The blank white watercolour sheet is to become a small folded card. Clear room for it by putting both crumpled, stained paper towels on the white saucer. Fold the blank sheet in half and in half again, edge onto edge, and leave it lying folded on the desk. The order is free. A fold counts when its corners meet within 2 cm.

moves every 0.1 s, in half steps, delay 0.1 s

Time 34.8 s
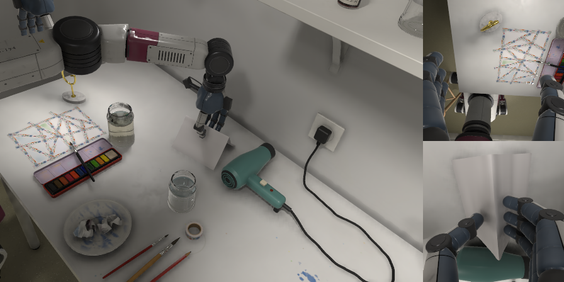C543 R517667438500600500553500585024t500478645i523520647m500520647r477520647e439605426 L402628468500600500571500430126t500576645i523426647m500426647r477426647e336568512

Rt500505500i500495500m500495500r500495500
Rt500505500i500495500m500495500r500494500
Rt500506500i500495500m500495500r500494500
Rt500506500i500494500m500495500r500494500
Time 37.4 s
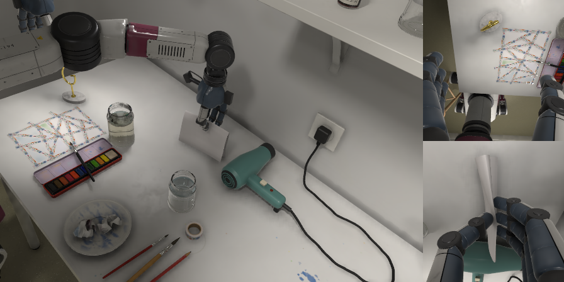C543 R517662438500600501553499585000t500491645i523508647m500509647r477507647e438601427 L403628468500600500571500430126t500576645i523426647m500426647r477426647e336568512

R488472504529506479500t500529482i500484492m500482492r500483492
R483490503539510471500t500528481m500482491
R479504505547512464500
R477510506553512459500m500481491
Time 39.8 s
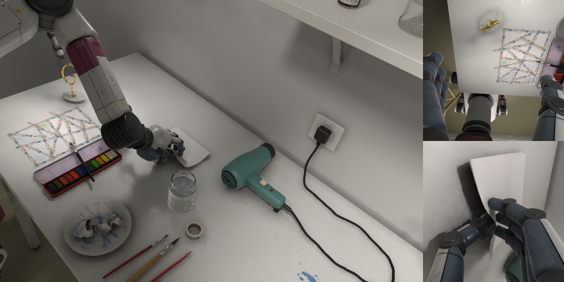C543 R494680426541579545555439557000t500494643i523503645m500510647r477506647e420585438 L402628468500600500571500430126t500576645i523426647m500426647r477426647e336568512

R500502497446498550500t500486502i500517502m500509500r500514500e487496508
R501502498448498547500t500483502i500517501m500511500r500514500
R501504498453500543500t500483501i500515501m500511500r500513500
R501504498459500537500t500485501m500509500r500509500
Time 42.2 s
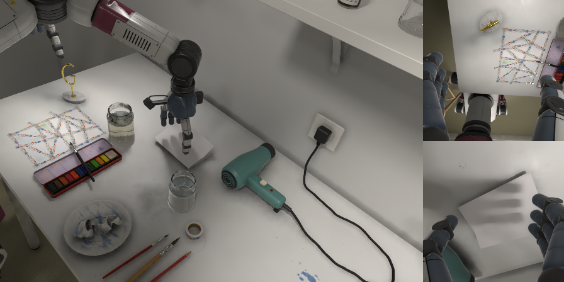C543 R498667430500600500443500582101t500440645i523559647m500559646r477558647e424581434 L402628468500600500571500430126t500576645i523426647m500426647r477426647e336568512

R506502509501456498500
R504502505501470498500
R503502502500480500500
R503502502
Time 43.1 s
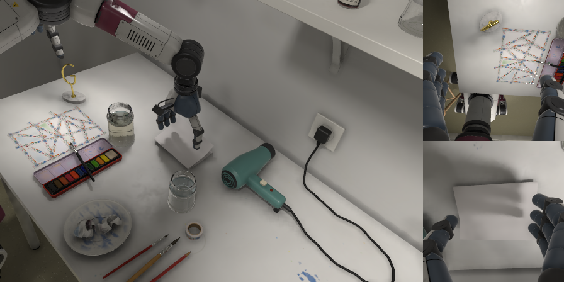C543 R499667432500600500427500569101t500440645i523559647m500559646r477558647e425581433 L402628468500600500571500430126t500576645i523426647m500426647r477426647e336568512

R505526518500504500500
R504538515
R501544506
R500544500
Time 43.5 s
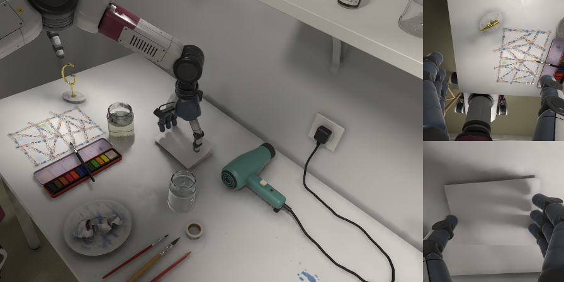C543 R500675434500600500428500570101t500440645i523559647m500559646r477558647e426586434 L403628468500600500571500430126t500576645i523426647m500426647r477426647e336568512

R500540500
R500530500
R500522500
R500512500
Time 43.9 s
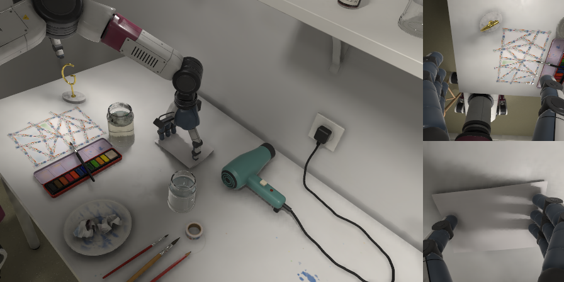C543 R500681434500600500428500570101t500440645i523559647m500559646r477558647e428590434 L402628468500600500571500430126t500576645i523426647m500426647r477426647e336568512

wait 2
R500504500
R500508500
R500512500
R500514500i500499500
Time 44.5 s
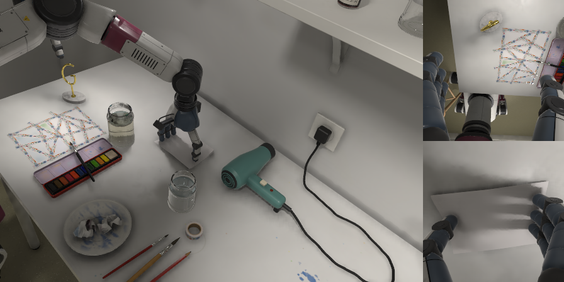C543 R500681434500600500428500570101t500440645i523559647m500559646r477559647e428591434 L402628468500600500571500430126t500576645i523426647m500426647r477426647e336568512

hold
R500516500i500499500
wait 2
Rt500505500i500494500m500494500r500495500
hold
Rr500494500
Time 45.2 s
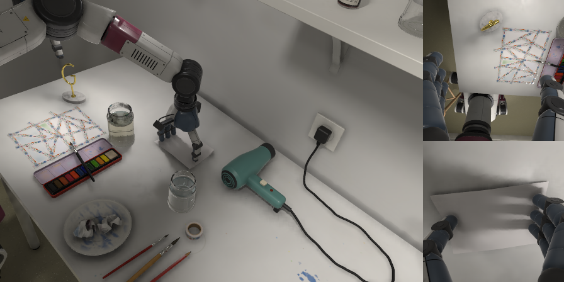C543 R500682434500600500428499570101t500439644i523558646m500558646r477558646e428591434 L402628468500600500571500430126t500576645i523426647m500426647r477426647e336568512

Rt500502501i500497501m500497501r500497501
R500516500t500517502i500490502m500490502r500490502
Rt500531500i500482501m500483501r500483501
R501518498t500540497i500477501m500478501r500478501
Rm500479500r500479500
R500520500t500533495i500482499m500481499r500482499
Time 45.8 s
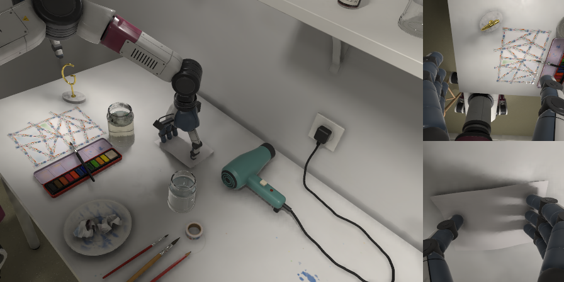C543 R500681434500600500428500570071t500458645i523545647m500546647r477548647e428591434 L402628468500600500571500430126t500576645i523426647m500426647r477426647e336568512

Rt500526496r500484499
Rt500515497m500488499
Rt500512498i500488499m500485499r500483499
Rt500506499i500491500m500488500r500485500
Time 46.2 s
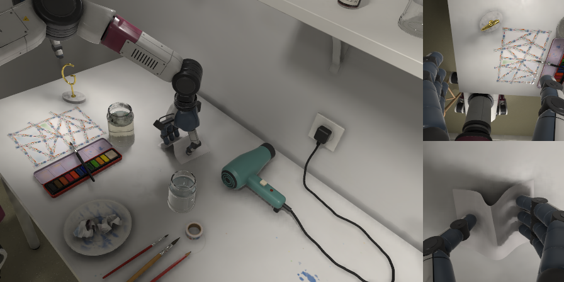C543 R500681435500600501428499569054t500468644i523536646m500539646r477542646e428591434 L402628468500600500571500430126t500576645i523426647m500426647r477426647e336568512

R500518497i500493500r500487500
R500516497t500501500i500499500m500496500r500493500
R500514497t500495501i500504501m500501501r500498501
Rt500493501i500505500m500502500r500499500
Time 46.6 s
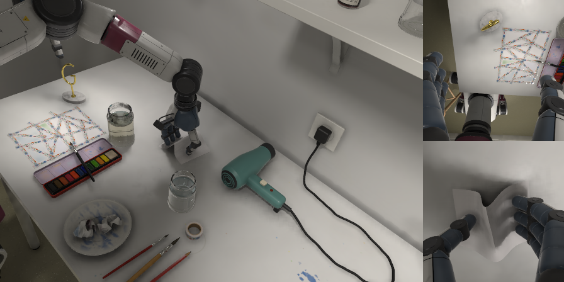C543 R500681435500600501428499569054t500465644i523533646m500536646r477539646e428590434 L402628468500600500571500430126t500576645i523426647m500426647r477426647e336568512

R500512497i500505501r500499501
Rt500498500i500504500m500501500
Rt500501501i500503501r500496501
Rt500506500i500498500m500497500r500497500
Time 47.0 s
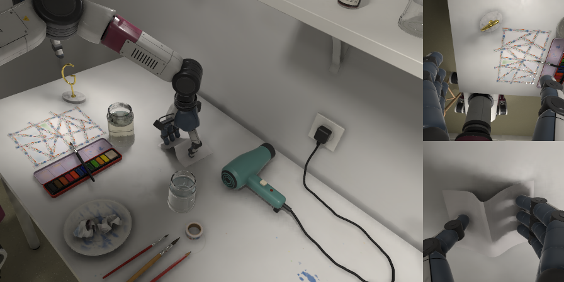C543 R500681434500600501428500570066t500456645i523538646m500540647r477541647e428590434 L402628468500600500571500430126t500576645i523426647m500426647r477426647e336568512

Rt500516498i500492499m500492499r500492499
Rt500528494i500486498m500486498r500486498
Rt500534491i500483497m500483497r500482498
Rt500526493i500486498m500485498
Rt500515497i500491499m500489499
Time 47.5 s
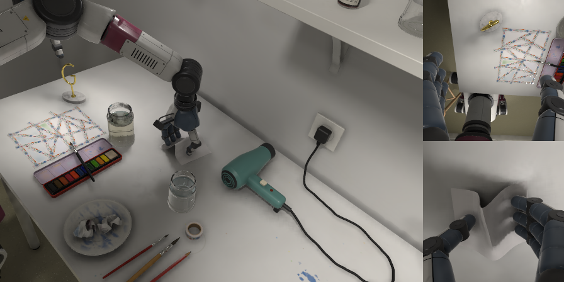C543 R500681434500600500428500570034t500477641i523525644m500529645r477533646e428590434 L402628468500600500571500430126t500576645i523426647m500426647r477426647e336568512

Rt500504501i500495501m500493500r500491500
Rt500500502i500498501m500496500r500494500
Rt500499502m500497500
Rt500500501m500497500
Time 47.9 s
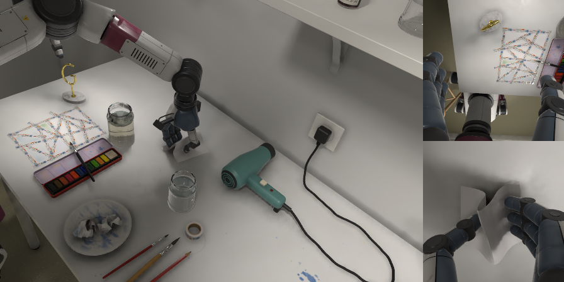C543 R500681435500600500428500570034t500475643i523523645m500527646r477531646e428590434 L402628468500600500571500430126t500576645i523426647m500426647r477426647e336568512

Rt500499501i500499501m500498501r500495500
R502502501500500500500t500501500m500497500
R500502500t500511497i500494499m500492499r500490499
R498506499t500524491i500488496m500486496r500483496
R498504499t500531487i500484495m500482495r500480495
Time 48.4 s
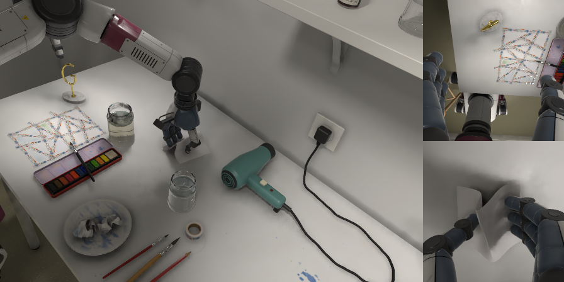C543 R500680434501600500428500570030t500476643i523521645m500524646r477528646e427590434 L402628468500600500571500430126t500576645i523426647m500426647r477426647e336568512

R500500497t500528488i500485496m500484495r500481495
R500500497i500487497m500486496r500484496
R500500500t500514494i500488497m500488497r500486496
R500500500t500512496i500489497m500489497r500488497
